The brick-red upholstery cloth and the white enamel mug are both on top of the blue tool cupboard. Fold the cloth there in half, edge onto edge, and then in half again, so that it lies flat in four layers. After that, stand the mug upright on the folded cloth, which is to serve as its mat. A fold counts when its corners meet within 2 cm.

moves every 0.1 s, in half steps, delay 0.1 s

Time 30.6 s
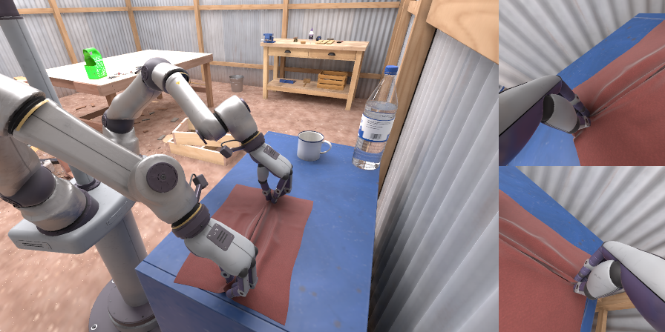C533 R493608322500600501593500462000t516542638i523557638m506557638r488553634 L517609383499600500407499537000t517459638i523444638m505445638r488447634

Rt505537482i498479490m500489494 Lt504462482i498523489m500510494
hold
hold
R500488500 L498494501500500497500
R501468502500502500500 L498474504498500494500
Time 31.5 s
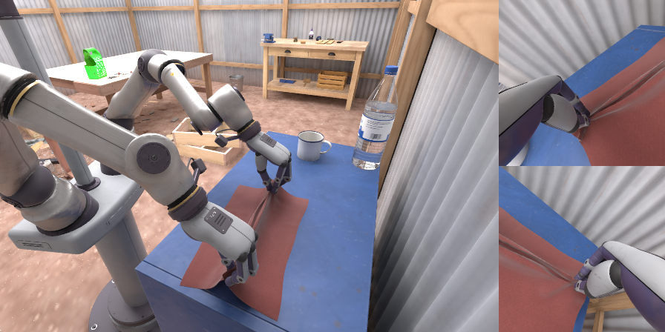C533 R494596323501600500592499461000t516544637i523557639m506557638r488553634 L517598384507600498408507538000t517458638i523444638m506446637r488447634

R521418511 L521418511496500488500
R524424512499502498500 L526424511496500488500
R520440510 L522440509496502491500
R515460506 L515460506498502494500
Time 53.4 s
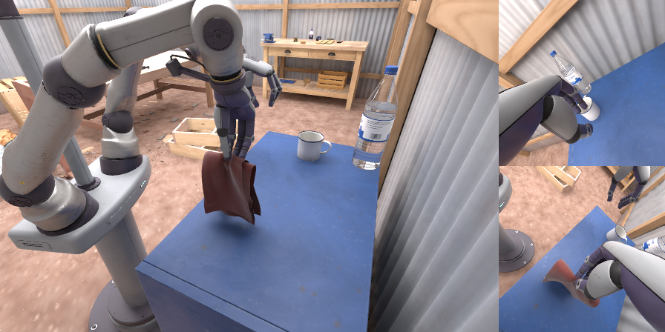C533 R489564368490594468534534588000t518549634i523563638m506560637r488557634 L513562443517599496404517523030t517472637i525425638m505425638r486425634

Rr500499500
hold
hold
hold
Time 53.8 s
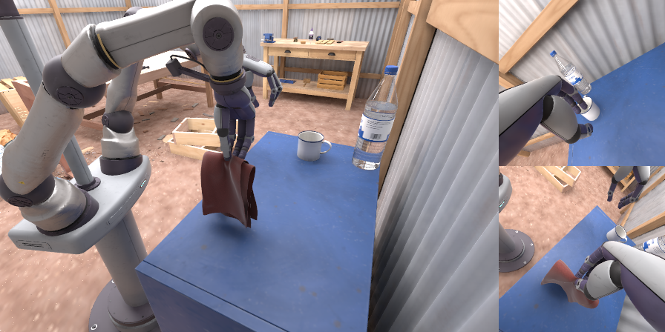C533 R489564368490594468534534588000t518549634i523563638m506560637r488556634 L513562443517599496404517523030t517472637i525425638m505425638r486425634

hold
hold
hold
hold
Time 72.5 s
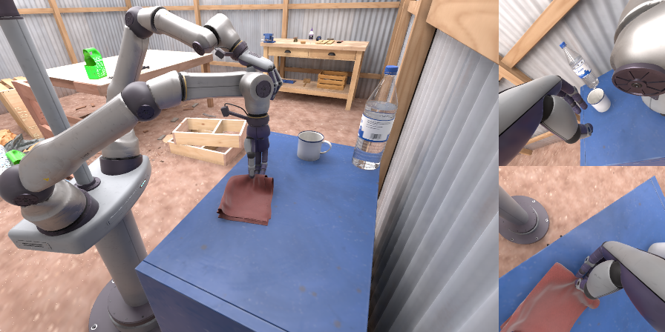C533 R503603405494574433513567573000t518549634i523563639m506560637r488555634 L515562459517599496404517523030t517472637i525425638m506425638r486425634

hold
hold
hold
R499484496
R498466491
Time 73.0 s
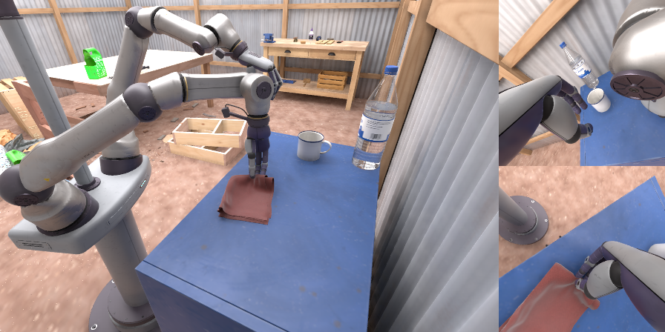C533 R503604405494574433513567573000t518549634i523563639m506560637r488555634 L515562459517599496404517523030t517472637i525425638m505425638r486425634

R495450486
R494440485500498500500
R493432480
R489430476500498500500
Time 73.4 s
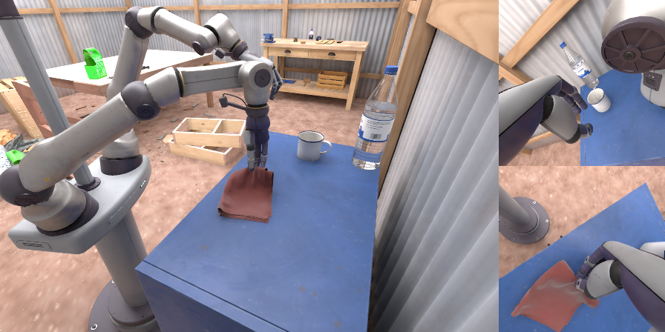C533 R502594403495575434513566574000t518549634i523563639m506560637r488555634 L515562459517599496404517523030t517472637i525425638m505425638r486425634

R483430470500498497500
R480432467504496495500
R478432464505496496500
R478438464505498496500
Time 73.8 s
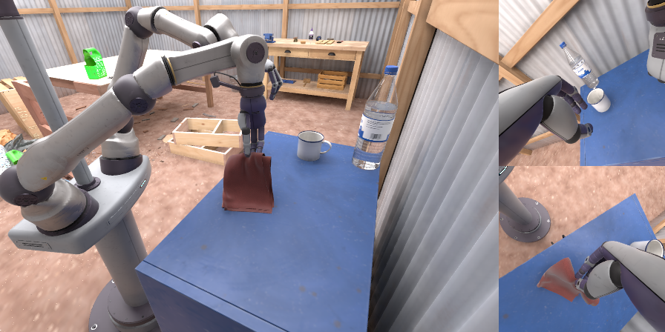C533 R499579397498576435513565575000t518549634i523563639m505560637r488555634 L515562459517599496404517523030t517472637i525425638m506425638r486425634

R477444467503498498500
R481452472503498498500
R489464478503500498500
R488472481
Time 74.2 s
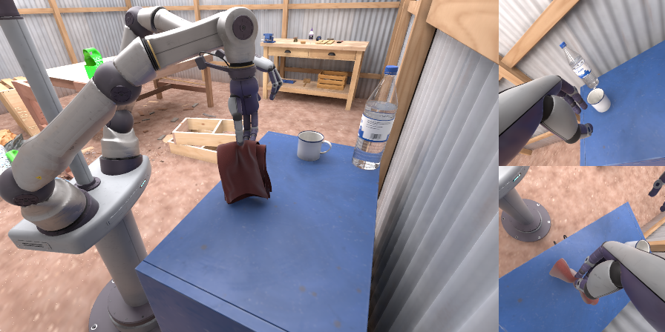C533 R495566390501578437512562577000t518549634i523563639m505560637r488555634 L515562459517599496404517523030t517472637i525425638m506425638r486425634

R494486492
R498494497500500500500
hold
hold
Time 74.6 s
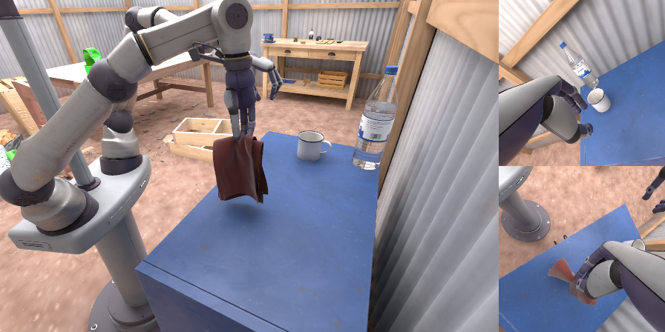C533 R494563387502578438513561578000t518549634i523563639m505560637r488555634 L515562459517599496404517523030t517472637i525425638m505425638r486425634

hold
hold
hold
hold
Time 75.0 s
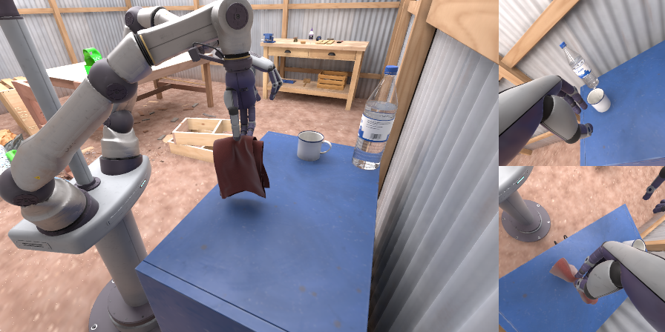C533 R494563387502578438513562578000t518549634i523563639m505560637r488555634 L515562459517599496404517523030t517472637i525425638m506425638r486425634

hold
hold
hold
hold
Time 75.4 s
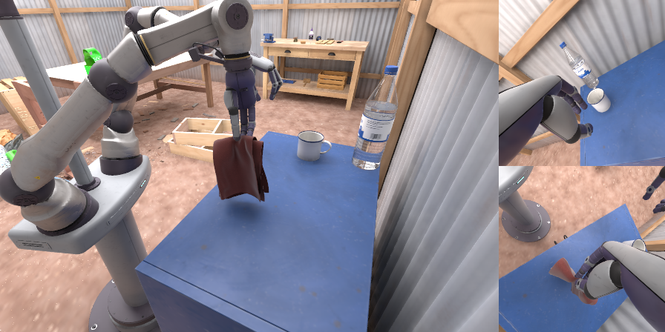C533 R494563387502578438513562578000t518549634i523563639m505560637r488555634 L515562459517599496404517523030t517472637i525425638m505425638r486425634

hold
hold
hold
hold
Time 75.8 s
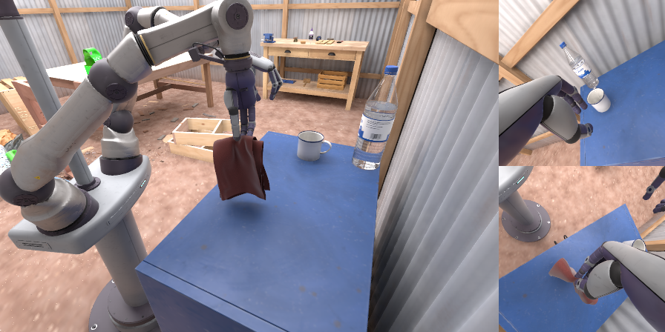C533 R494563387502578438513562578000t518549634i523563639m506560637r488555634 L515562459517599496404517523030t517472637i525425638m505425638r486425634

hold
hold
hold
hold
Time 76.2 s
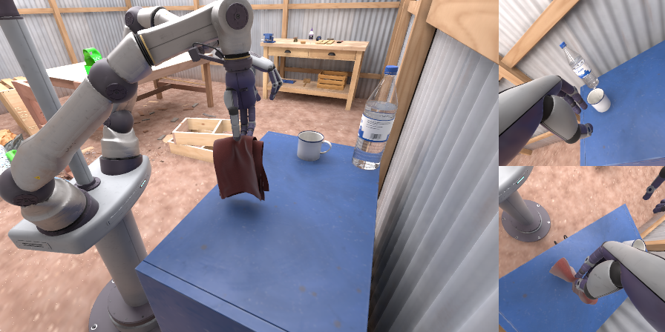C533 R494563387502578438513562578000t518549634i523563639m505560637r488555634 L515562459517599496404517523030t517472637i525425638m506425638r486425634

hold
hold
hold
hold
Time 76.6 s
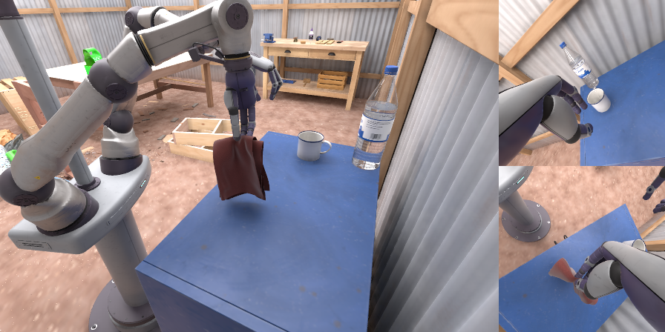C533 R494563387502578438513562578000t518549634i523563639m505560637r488555634 L515562459517599496404517523030t517472637i525425638m506425638r486425634

hold
hold
hold
hold
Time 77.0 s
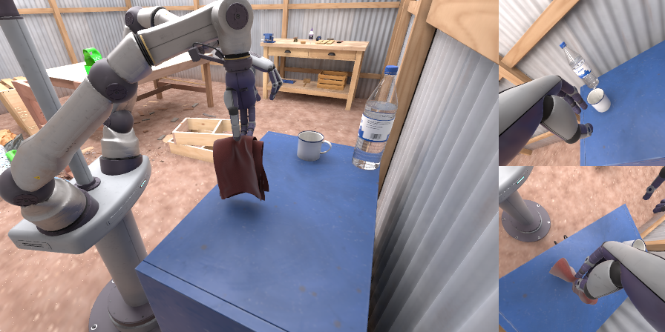C533 R494563387502578438513562578000t518549634i523563639m506560637r488555634 L515562459517599496404517523030t517472637i525425638m505425638r486425634

hold
hold
hold
hold
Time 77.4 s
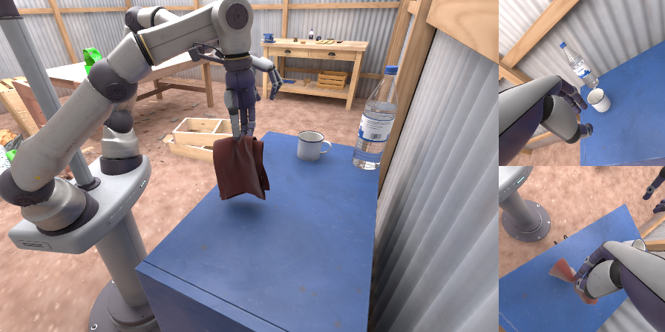C533 R494563387502578438513562578000t518549634i523563639m506560637r488555634 L515562459517599496404517523030t517472637i525425638m506425638r486425634

hold
R498514491503500500500
R496526481506502501500
R492532466513504500500
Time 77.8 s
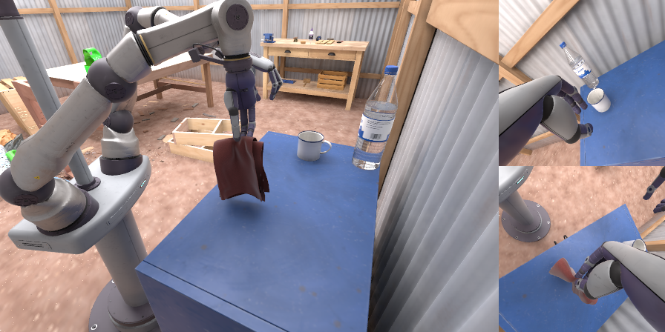C533 R493564387502579438513561578000t518549634i523563639m505560637r488555634 L515562460517599496404517523030t517472637i525425638m506425638r486425634

R492532456517504500500
R487528440524506499500
R485528431530506500500
R483528425533506500500m500490495
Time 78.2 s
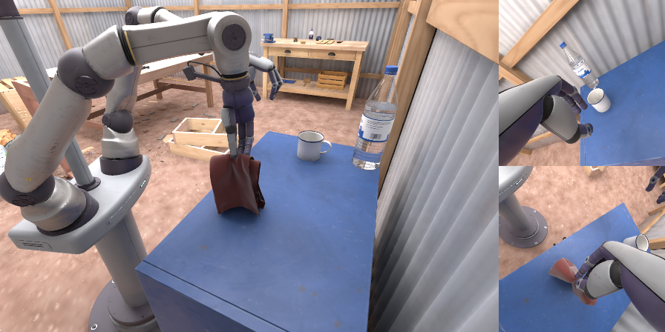C533 R491571378499586448515551584000t518549634i523563639m506560637r488555634 L515562460517599496404517523030t517472637i525425638m505425638r486425634

R484532429533504500500
R484536429533504497500
R485540434533502497500
R485544434534502499500
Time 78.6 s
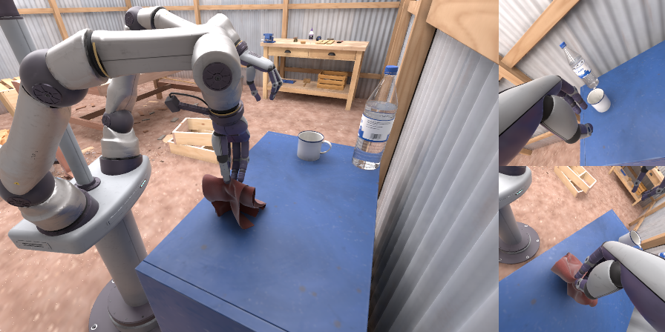C533 R488578363498596471519529594000t518549634i523563639m505560638r488555634 L515562459517599496404517523030t517472637i525425638m505425638r486425634

R486546435534504499500
R486548435532504496500
R486552438529502495500
R487554442526502495500
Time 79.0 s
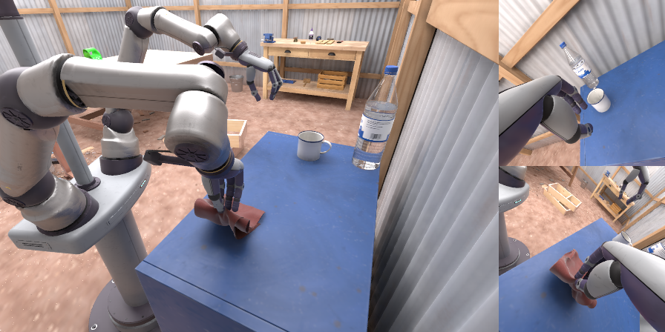C533 R485588350500600496521504598000t518550634i523563639m506560638r488555634 L515562459517599496404517523030t517472637i525425638m505425638r486425634

R485556444526502495500
R487548452524500495500
R490542457519500496500
R493532468515502496500
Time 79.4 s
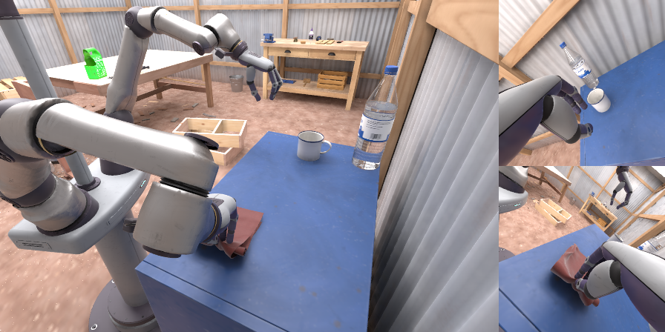C533 R482600339503599515522485596000t518550634i523563639m505560638r488555634 L515562459517599496404517523030t517472637i525425638m506425638r486425634

R495526476512500499500
R496514488507500500500
hold
R500498500
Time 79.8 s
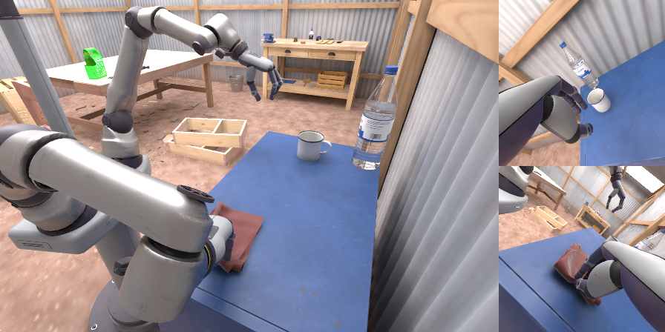C533 R481605334505597524522476594000t518550634i523563639m506560638r488555634 L515562459517599496404517523030t517472637i525425638m505425638r486425634

hold
hold
R501490504508502497500
R502478509514504495500
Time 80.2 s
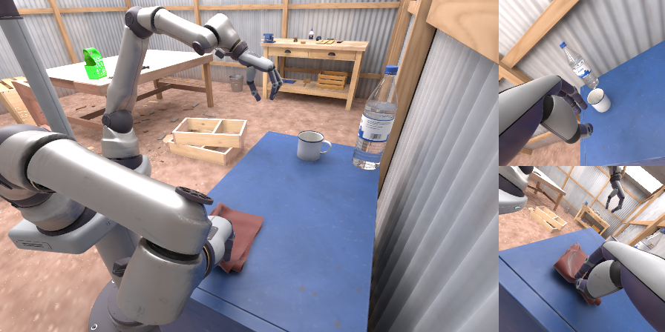C533 R481605334506597524522475594000t518550634i523563639m505560638r488555634 L515562459517599496404517523030t517472637i525425638m505425638r486425634

R503468510521508491500
R502462513524510489500
R502456516529510488500
R504454522533510487500
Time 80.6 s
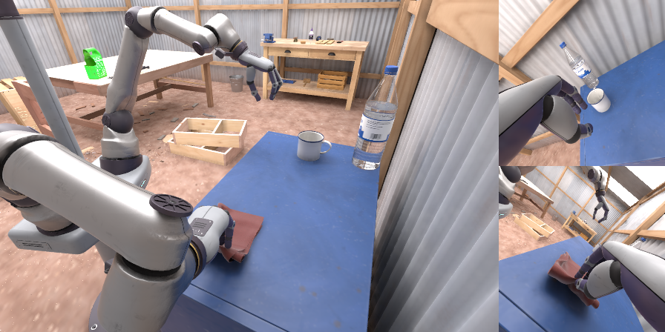C533 R482597337514591539525459588000t518550634i523563639m506560638r488555634 L515562459517599496404517523030t517472637i525425638m506425638r486425634

R505452524535510486500
R509452528532508486500
R510454533535504486500
R510454540535502486500
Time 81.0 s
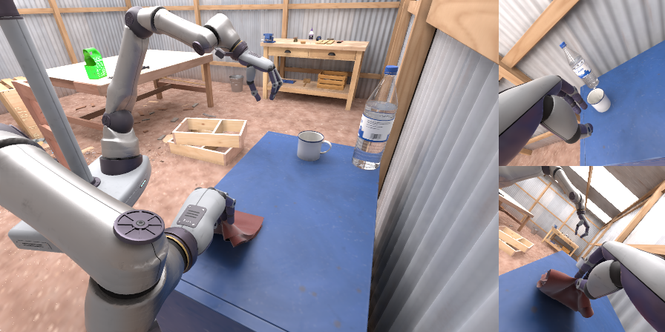C533 R484586344525577558525436573000t518550634i523563639m505560638r488555634 L515562459517599496404517523030t517472637i525425638m505425638r486425634

R511458537530502487500
R509464531524502489500
R507474525521502491500
R504480519515502494500
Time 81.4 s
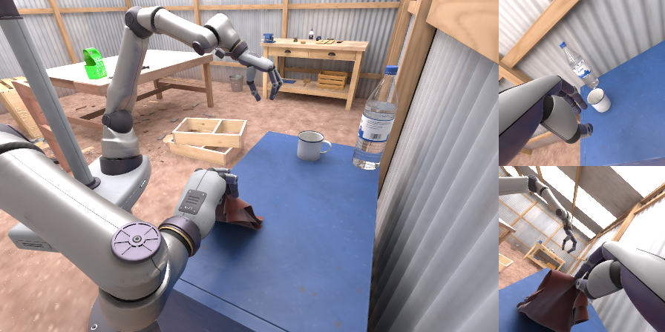C533 R486577352532561572520421558000t518550634i523563639m506560638r488555634 L515562459517599496404517523030t517472637i525425638m506425638r486425634

R503490510509500496500
hold
hold
hold
